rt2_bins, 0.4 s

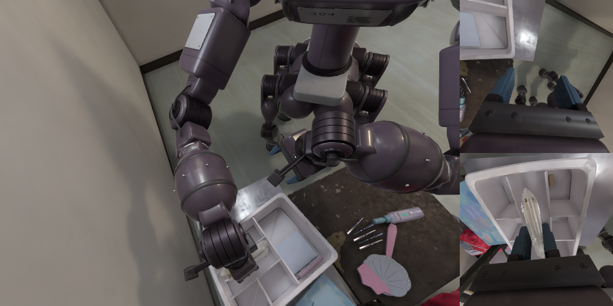R 864 -76 642, 7 11 -99, -57 -81 -13, 23. L 621 -34 728, -2 -41 -91, -64 -70 33, 72. Camera 876 -9 1217, -43 -31 -85, -36 92 -15

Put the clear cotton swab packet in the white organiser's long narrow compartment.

0 133 130 106 133 124 128 206 128 128 128 128 128 128 59
